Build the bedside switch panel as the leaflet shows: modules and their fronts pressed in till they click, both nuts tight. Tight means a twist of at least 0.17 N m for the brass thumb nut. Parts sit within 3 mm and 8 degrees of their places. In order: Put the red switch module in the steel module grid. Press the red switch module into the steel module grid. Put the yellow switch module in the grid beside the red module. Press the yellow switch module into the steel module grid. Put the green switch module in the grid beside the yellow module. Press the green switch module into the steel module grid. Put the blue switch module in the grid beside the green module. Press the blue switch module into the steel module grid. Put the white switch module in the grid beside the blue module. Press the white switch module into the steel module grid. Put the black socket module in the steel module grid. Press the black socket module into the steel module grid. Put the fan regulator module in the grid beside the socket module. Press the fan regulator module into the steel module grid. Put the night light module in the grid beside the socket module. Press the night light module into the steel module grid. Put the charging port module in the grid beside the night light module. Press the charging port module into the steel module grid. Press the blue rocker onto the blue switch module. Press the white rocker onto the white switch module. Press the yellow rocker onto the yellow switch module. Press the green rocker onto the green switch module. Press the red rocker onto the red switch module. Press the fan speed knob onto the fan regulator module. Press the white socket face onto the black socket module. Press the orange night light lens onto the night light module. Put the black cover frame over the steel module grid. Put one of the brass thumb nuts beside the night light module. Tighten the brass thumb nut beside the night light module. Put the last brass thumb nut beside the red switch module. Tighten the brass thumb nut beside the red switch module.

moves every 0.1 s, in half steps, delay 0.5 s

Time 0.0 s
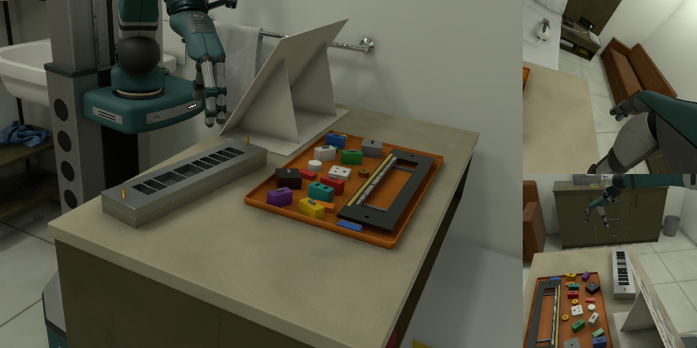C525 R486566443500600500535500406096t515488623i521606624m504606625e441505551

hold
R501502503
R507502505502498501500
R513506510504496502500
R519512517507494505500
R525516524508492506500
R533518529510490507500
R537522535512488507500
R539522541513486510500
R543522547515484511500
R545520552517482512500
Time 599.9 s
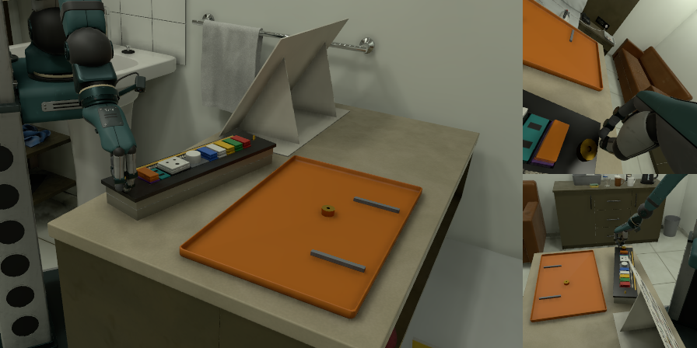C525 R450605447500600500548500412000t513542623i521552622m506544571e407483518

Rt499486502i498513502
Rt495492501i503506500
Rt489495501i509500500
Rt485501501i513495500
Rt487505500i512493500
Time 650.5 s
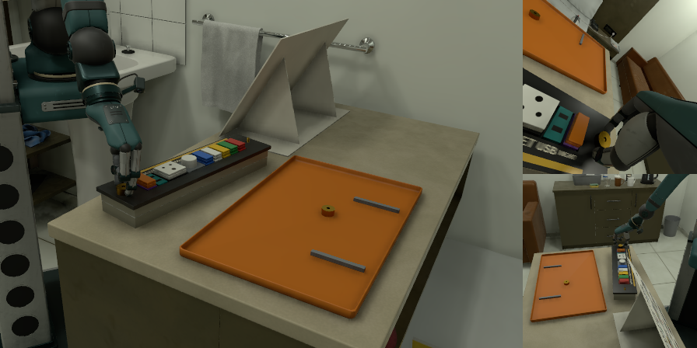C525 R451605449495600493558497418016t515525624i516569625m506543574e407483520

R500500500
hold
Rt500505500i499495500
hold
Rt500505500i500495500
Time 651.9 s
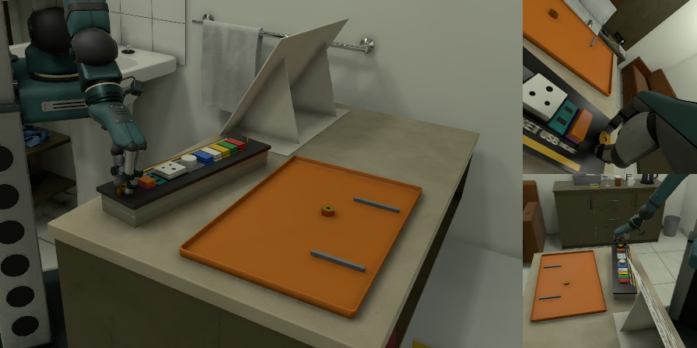C525 R451605449490599488566497425008t514530624i515563625m506544572e408483520

Rt506532486m500500497
hold
Rm500500497
hold
R500498500503504499500
R498498499504508495500m500501498
R498498499504510495500
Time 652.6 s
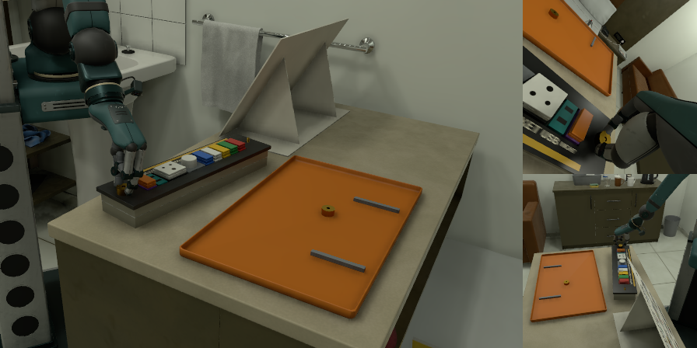C525 R451605449490599488566497425007t514531624i516563625m506544567e408483520

R498498499504510495500
R496498498504510495500
R496498498502510494500t508532486
R496498498502510494500
R496498498504510495500
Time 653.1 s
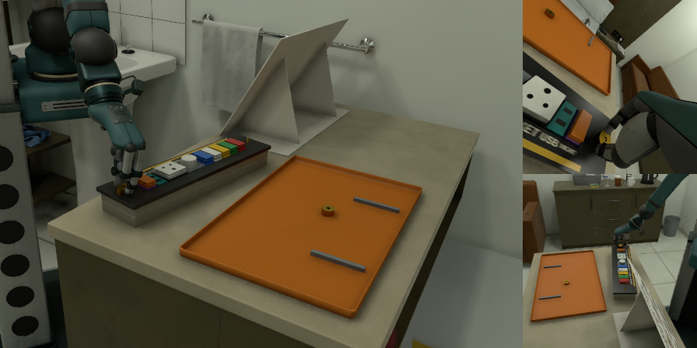C525 R451605449492599490563497422008t514531624i516563625m506544563e408483520

R496498498504510495500
R496498498504510495500
R496498498503510493500t510533486
R496500498503510493500
R496500498504510495500
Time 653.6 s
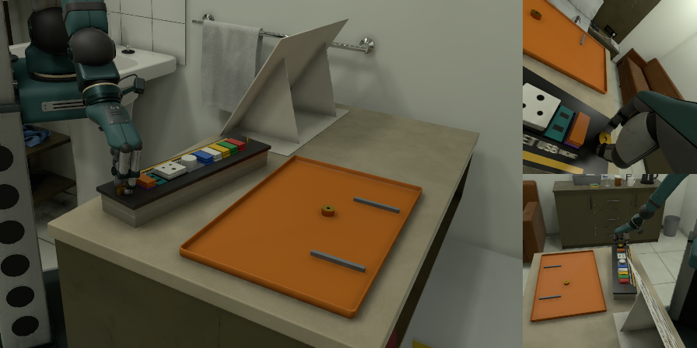C525 R451605449496600494556497417008t513531624i517563625m506545562e407483520

R495500496504510495500
R496500498502510494500t498522489i504479489
R498500499503510493500
R500500500499498502500t493495504i498506504m500499512
R501500498t494497503i499505503
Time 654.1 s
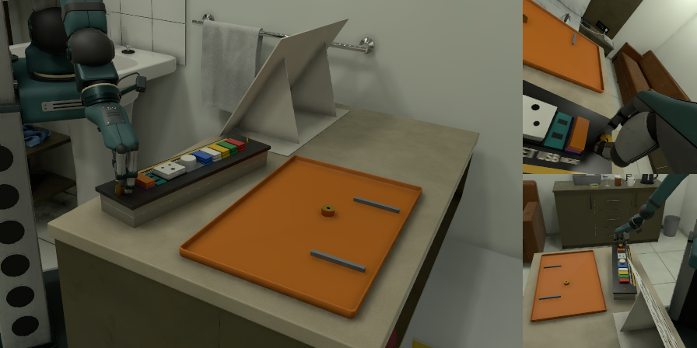C525 R451605449501600497549497413000t519537623i517557624m506545562e407483519

Rt495499502i499502502
Rt497502501i500497501
hold
R500500500t498504499i501494499
R502496501t500519493i504481492m500500498
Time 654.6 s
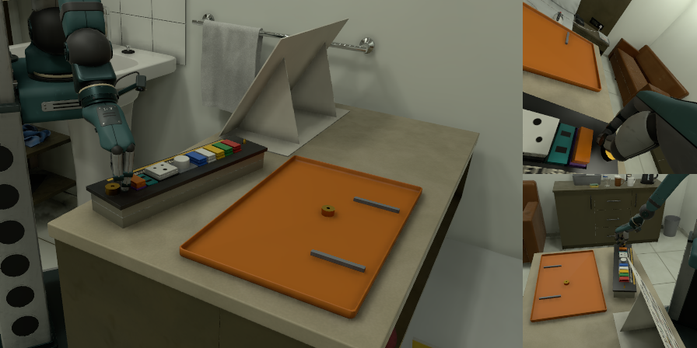C525 R450605448503600499545497411000t518542623i516554624m506543569e407483519

R502490501t501526488i505474487m500500497
R502482501t503533483i507468482m500500497
R499478502t503534481i507467480m500500497
R494474499m500500497
R487478501499500502500m500500497
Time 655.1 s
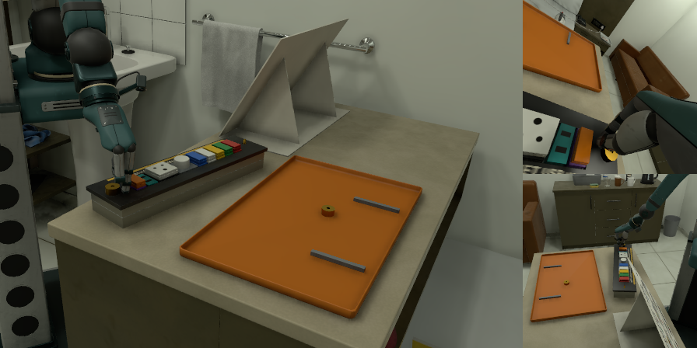C525 R451605448503600499545498411000t517542625i516553626m506544574e407483519

R480486500498500504500m500500497
R480494502500500504500m500500497
R483498499t504533482m500500497
R489500500m500500497
R494500499
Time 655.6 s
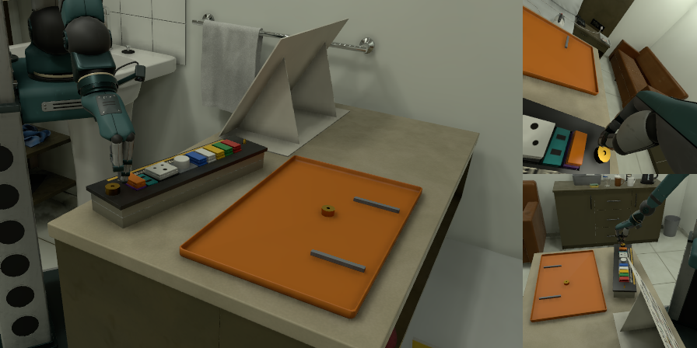C525 R450600448503600498545497411000t516544624i517552626m506544569e405481523

Rm500501498
hold
hold
Rt502527486i506472485
Rt501519492i503484494m500498506
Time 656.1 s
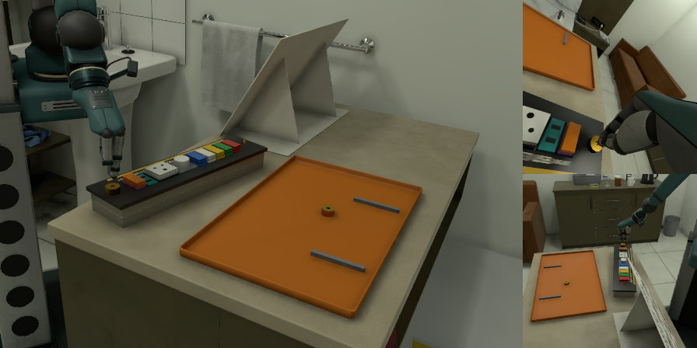C525 R446599449501600498545498411000t516544624i517552626m506544564e403480525

Rt500493502i501509502m499500530
Rt499467503i501540501m499524553
Rt496447499i502546499m500559552
Rt500455498m501553530
Rt501472496i504518497m501532508
Rt501488497m501516500
Ri501505499
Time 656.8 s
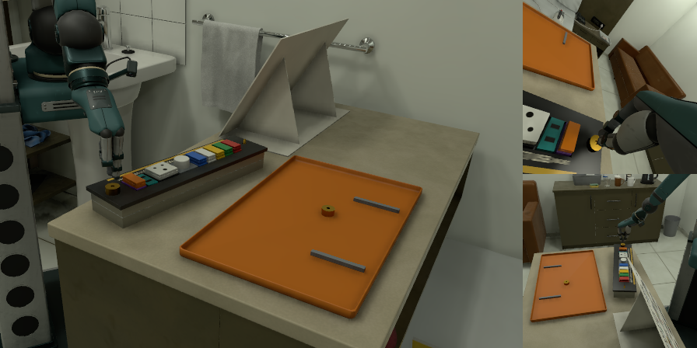C525 R446599449500600498545498411000t516542625i520557627m506541583e403480525

Ri500503499
hold
R500500500500498500500t500513502i500492501m500492500
R502504501498496504500t500517502i500488501m500489500
R504506502498492506500t500515501m500489500
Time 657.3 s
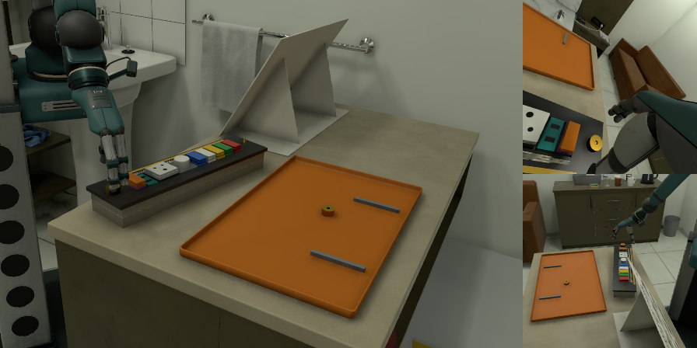C525 R446599449500600498545498411096t515489623i524604625m506603626e403480525

R504508502497488507500t500511500i500495498m500488500
R504508502495486507500t500511500i500494499m500488500
R504508502494486508500t500513500i500490500m500488500
R504506502495486507500t500511500i500489500m500488500
R504504502496490505500t500509500i500489500m500488500
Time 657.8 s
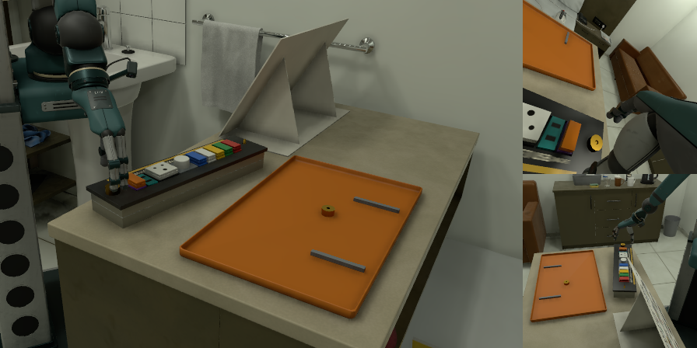C525 R446599449499600498547498412079t515501625i523593627m507597625e403480525

R502502501498494504500t500508500i500489500m500489500
Rt500502500i500495500m500494500
Rt500503500i500494500m500497500
Rt500503499i500497499m500497499
Rt500501500i500498500m500499500
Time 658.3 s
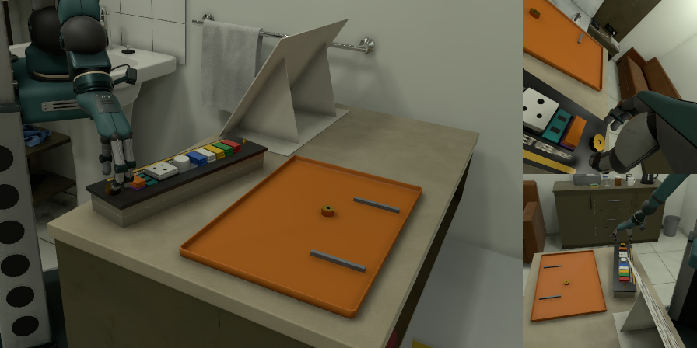C525 R447601449493599493558498418047t515518625i523581626m507578626e404481524

Ri500499500
hold
hold
Rt500501500
R498502499
R498506499
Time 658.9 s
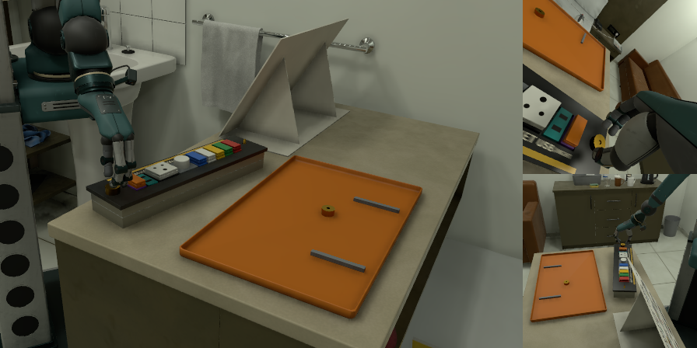C525 R447601449492599492559499419030t515525624i523570625m507569625e404481523

R496508498
R496510498
R498510499
R498510499
R498508499
hold
R500502500500500500500
R500504500
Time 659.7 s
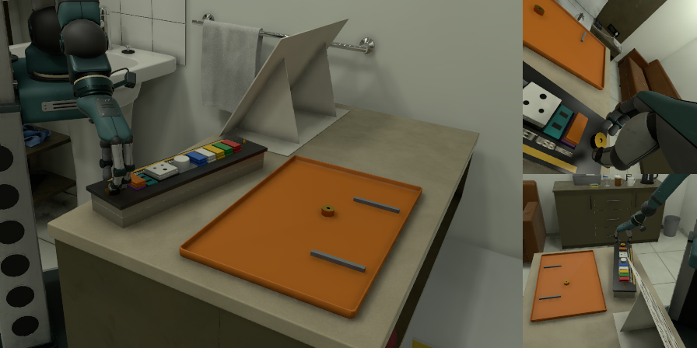C525 R446603448492599492559499419030t515524625i523570625m507569626e405481522

hold
R500502500
R500502500
R500504500
R500504500
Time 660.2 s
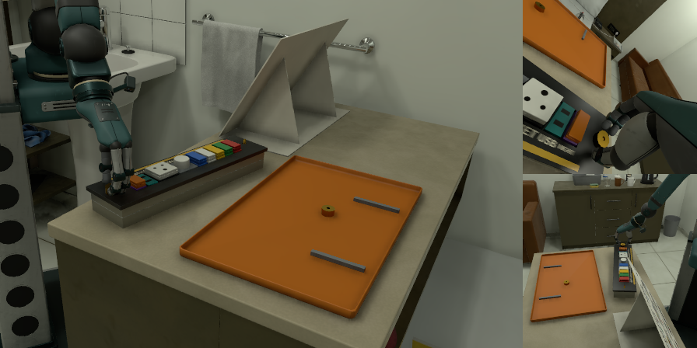C525 R446604448491599492559499419030t515524625i523570625m507569626e405482521

R499504502
R500500500i501499500
hold
hold
hold
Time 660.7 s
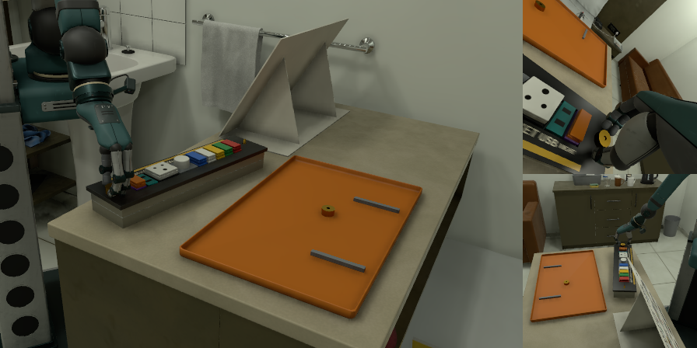C525 R446605448491599492559499419030t515524625i523570625m507569626e406482520

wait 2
Rt500506500i500495500m500494500
hold
Rt500506500i499500500m500494500
Rt500505500m500494500
Rt501505499i499497500m500497499
R500500500t502516495i499490498m499493496
Rt503525490i499486496m499488494
Rt502520493i499491497m499490496
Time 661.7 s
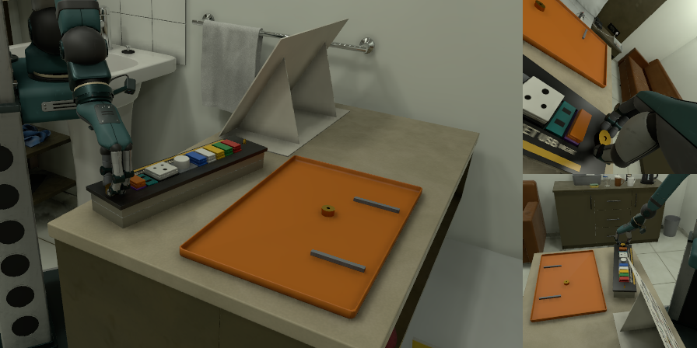C525 R446605448492599492559499419021t515529625i524565626m507564626e406482520

Ri499491497
Rt503522492i498490497m500489495
Rt504523491
R500498500501502498500t504527489i498488496m500487494
R501500498502506496500i498487496m499487494
R501500498502508494500
R501500498504510495500t505527489
R501500498504510495500
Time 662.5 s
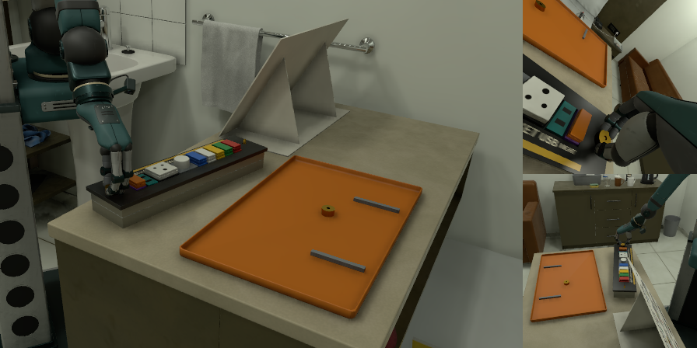C525 R446605448491599492559499419016t514532624i524563625m506562625e406482520

R501500498502510494500
R500500500502510494500
R500498500502510494500
R500498500502508494500
Rt508527489
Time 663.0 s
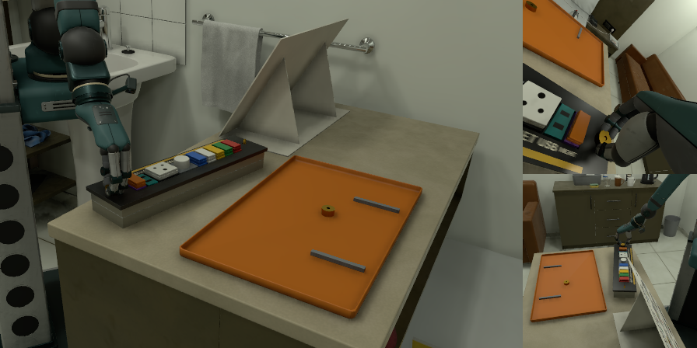C525 R446605448494600494555498416015t513532624i523563625m506562625e406482520

hold
hold
R498498499503504497500
R498498499504508495500t510527489
R498498499503510493500
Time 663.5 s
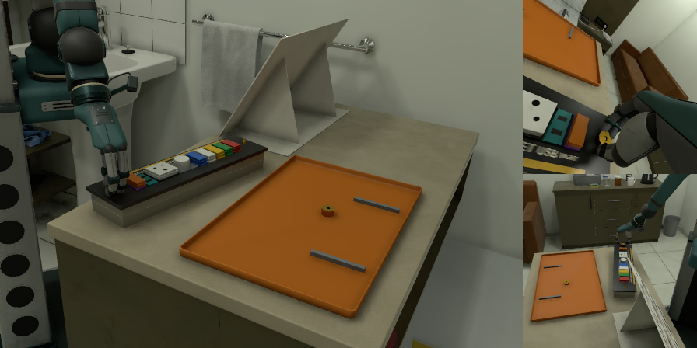C525 R446605448499600497548498412015t511532624i523562625m506563625e406482520

R498498499503510493500
R499498497503510493500
R497500497502510494500
hold
R498498499501504498500t511528489
hold
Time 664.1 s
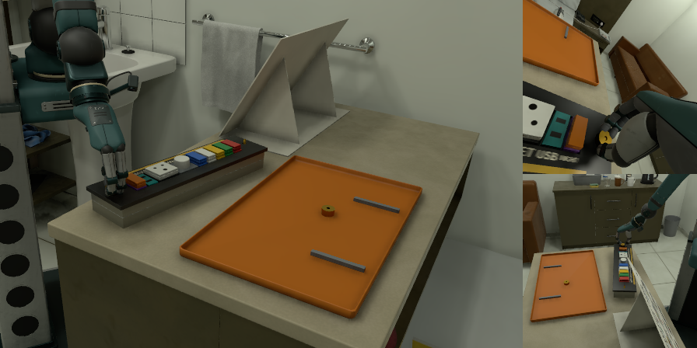C525 R446605448502600499544498410016t512532624i523562625m506563625e405482520

hold
hold
hold
R496500498502504496500t504530486i498486495m499483492
R496500498502508494500t504531485i498486494
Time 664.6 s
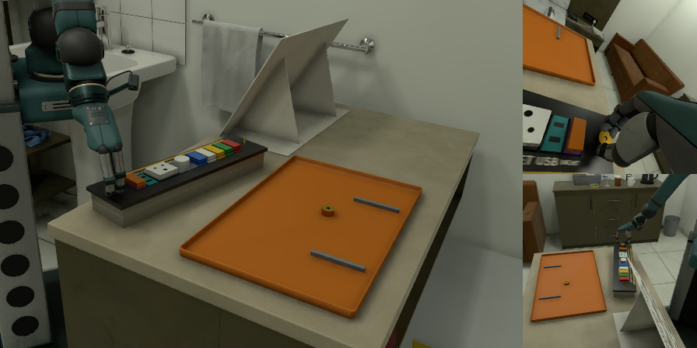C525 R446605448505600500538498408016t512532624i523562625m506563625e405482520

R496498498502510494500t503531485
R495498496503510493500
R494498498503512493500m499482492
R494498498501510492500
R496498498501508494500i498487495
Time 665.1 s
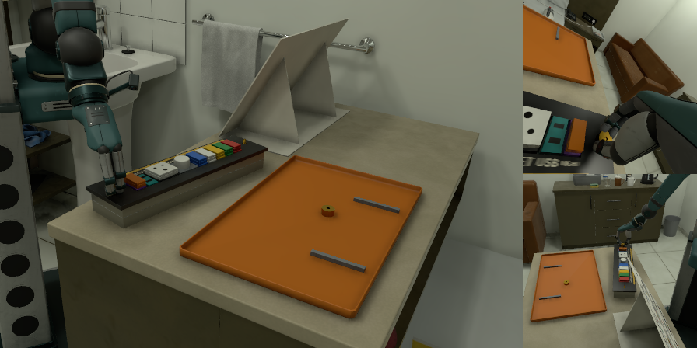C525 R446605448506600501537498407014t519533624i523562625m506563625e405482520

R496498498502506496500
hold
R496498498501504498500
R496498500502504496500
R496498500502504496500
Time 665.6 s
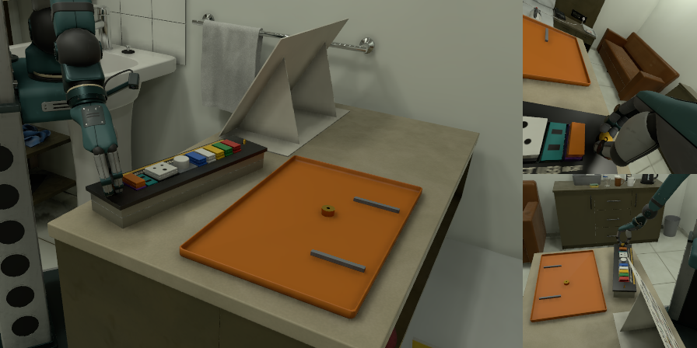C525 R446605448512599502529498404014t517533624i523561624m507563625e405482520

R498498499501504498500t503532485i498488495
R498498499
hold
hold
hold
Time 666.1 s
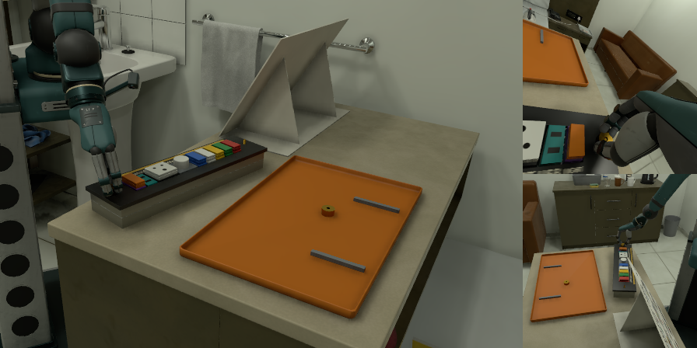C525 R446605448514599502526498403014t517533624i524560624m507563625e405482520

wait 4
R498498499502504496500
R496498498501508494500
R496498498501510492500
R496500498503510493500
hold
Ri498490496m498481491
hold
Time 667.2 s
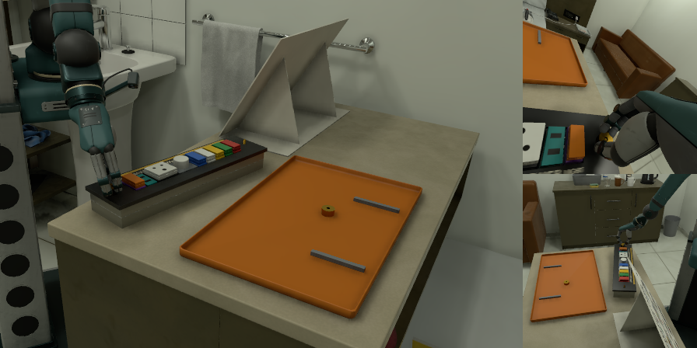C525 R446605448516599502524498403014t516533624i524560624m507563625e405482520

hold
hold
hold
hold
hold
hold
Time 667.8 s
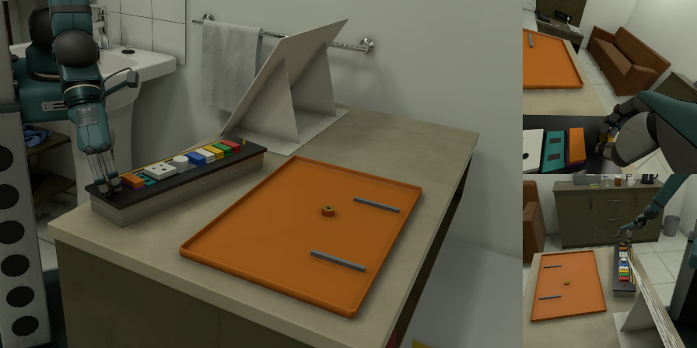C525 R446605448520598502519498402014t515532624i524559624m506564625e405482520

R500500500500500500500
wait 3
Rt503522492i498494498m499487494
Rt501505499i500499500m500497499
Rt500498500i500501500m500501500
Rt500497500i500503500m500503500
Rt500493500i500507500m500506500
Rt501494500i500509501m500506500
Rt501496500i500506501
Rt501499500i500502501m501503500
hold
hold
Rt500501500m500499500
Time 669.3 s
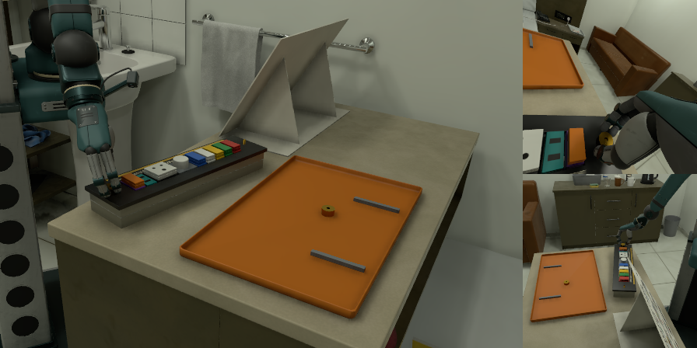C525 R446605448520598502518498402025t514526624i524565624m506568625e405482520

R498500499499498502500m500498500
R497500501500496504500
R497500501499492506500
R500498500498486510500
R500498500496482514500
R500498500496480516500m500499500
R502498501493476517500
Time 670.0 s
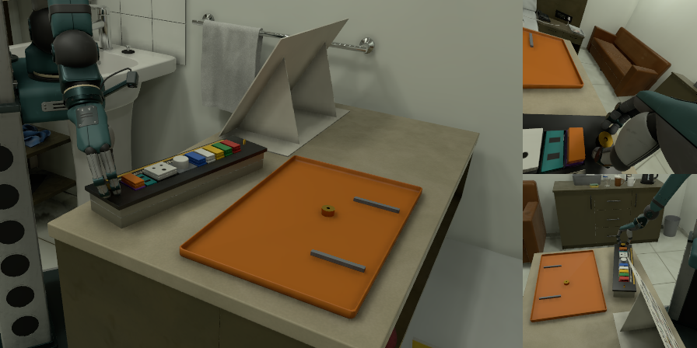C525 R445605448519598502519498402030t515525624i524569625m507571625e405482520

R504498502493474517500
R504498502493476517500
R504500502494476515500
R504500502492476514500
R504500502492478514500
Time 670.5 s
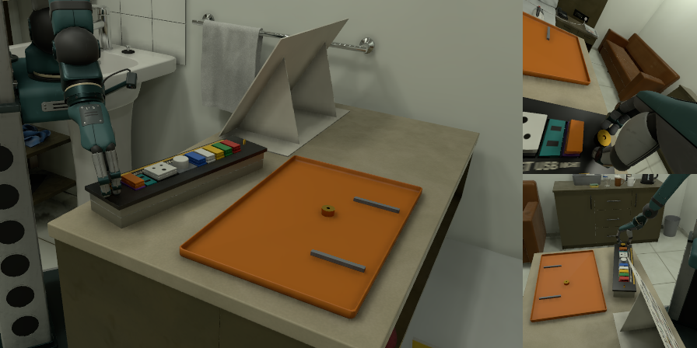C525 R445605448508600501534498406029t515525624i524569625m507570625e405482520

R502500501493482510500
R502500501494486508500
R501500503496490505500
R501500503497494503500
hold
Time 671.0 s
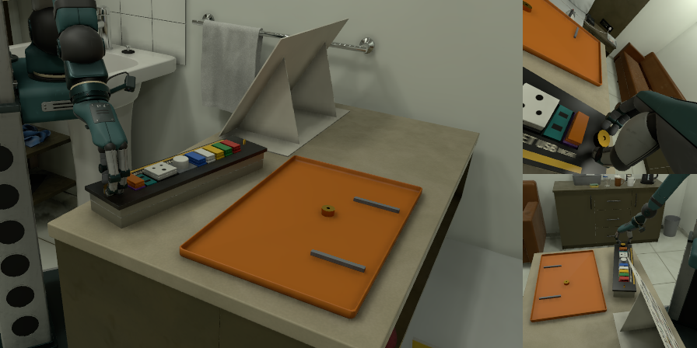C525 R445605448494600494554498416029t515525624i524569625m507569625e405482521

hold
hold
R500502500
hold
R499504502
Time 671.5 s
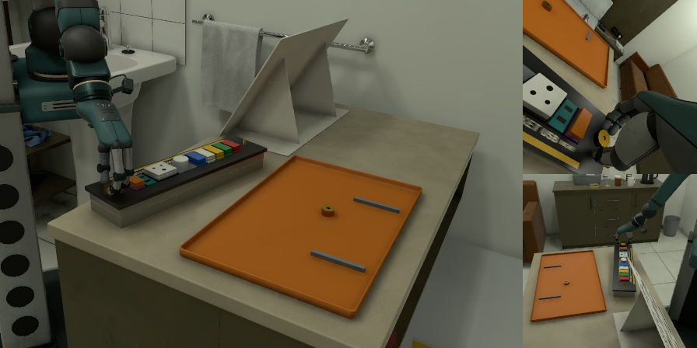C525 R445605448489599489562498422029t515525624i524569625m507569625e405482521

hold
R499504502
hold
R500500500
hold
hold
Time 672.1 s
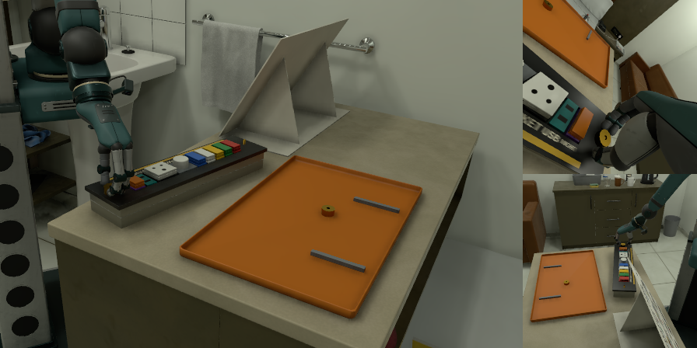C525 R445605449489599489562498422029t515525624i524569625m507569625e406482521

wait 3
Rt500504500i500496500m500495500
R499500502t500505500i500495500
R499498502i500495500m500495500
Rt500504500i500499500m499500500
Rt500504500
Rt500504500
Rt499500500i499498500m500499500
Rt501510497i499492498m500493498
Rt502523491i498485496m500487495
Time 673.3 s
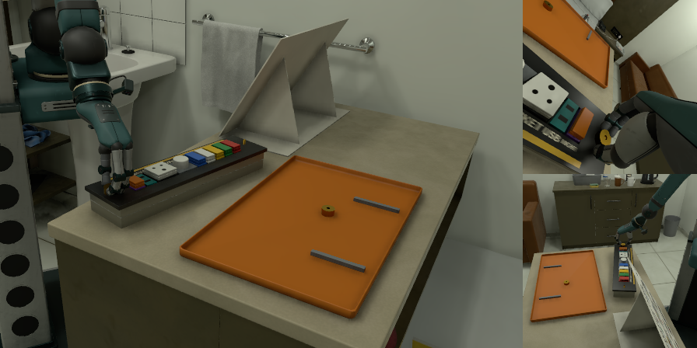C525 R445605449489599489562498422022t515529624i524566626m507566626e405482521

Rt504532485i497481493m499483492
Rt504529487i497483494m499485493
Rt503521492i498487496m500489496
hold
Rm500490496
Rt504523491i498486495m500489495
Rt504522491
Rt504521492i497487496
Rt504524490i497486495m499488495
Rt504528488i497484494m499486494
Rt505531485i497482493m499485493
R500500500503504499500t504525490i497485495m500488495
R500500500504508495500t504521492i498487496m500490496
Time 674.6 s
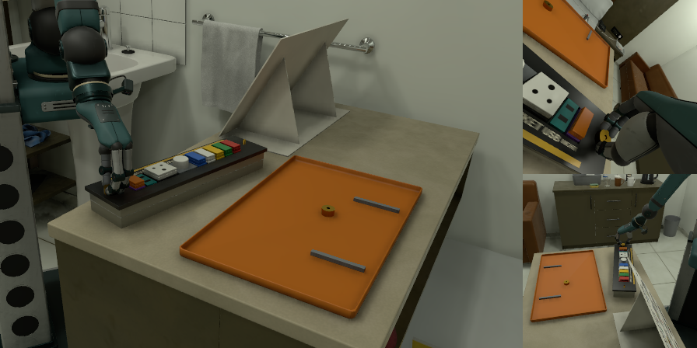C525 R445605449489599489562498422016t515534624i525564625m506564625e406482521

R501500498504508495500i498487496
R501500498504508495500t505525490i498486495m500488495
R500500500502510494500t506528487i497484494m499487494
R498500499503510493500t507531485i497483494m499485493
R498500499504510495500
R498500499504510495500
R498498499502510494500
